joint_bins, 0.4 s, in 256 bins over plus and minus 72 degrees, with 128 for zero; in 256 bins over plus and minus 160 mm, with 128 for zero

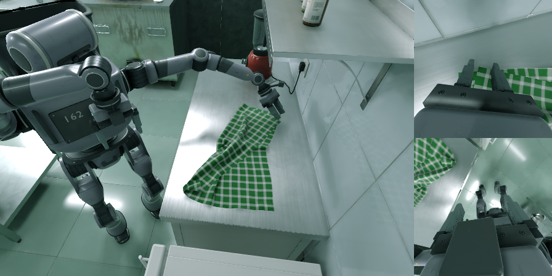R joints 134 -4 -104 62 -44 97 -114, 404 41 1213, 1 1 -100, -3 -100 -1, 94. L joints 102 82 -124 47 -44 35 -41, 461 768 950, 69 18 -70, 25 -97 -1, 40. Torso joints 387. Camera 939 -52 1704, -55 42 -72, 61 79 -1

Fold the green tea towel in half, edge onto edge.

123 127 120 135 124 99 166 146 122 128 131 127 138 126 119 108 128
